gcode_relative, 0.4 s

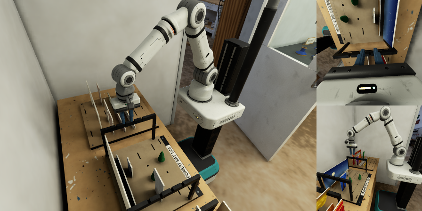R 594 102 265, 0 1 -100, 100 -4 0, 26. Base. Camera 776 647 816, -41 -66 -63, -87 49 6

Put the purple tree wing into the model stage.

G91 G1 X12.8 Y-93.7 Z-5.7
